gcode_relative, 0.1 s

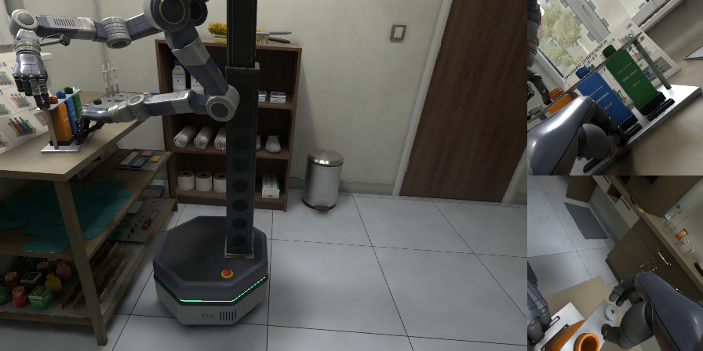R 481 173 927, 0 0 -100, -44 90 0, 37, tips 15 21 124, 24 72 125, 6 72 125, -10 40 66, -22 40 59. L 438 51 790, 58 -2 -82, -82 2 -58, 0, tips 12 -48 122, 21 -50 125, 4 -52 126, -12 -46 121, -28 -49 110. Base. Camera -144 1173 1199, -5 -89 -45, -100 3 5

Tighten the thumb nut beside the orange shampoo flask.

T1 G91 G1 X-0.1 Y0.2 Z0.3 A0.0 B0.0 C-0.2 S33.9
T1 M100 (thumb) 0.1 4.6 -0.4
T1 M100 (index) 0.0 -3.5 0.5
T1 M100 (middle) 0.0 -3.5 0.0
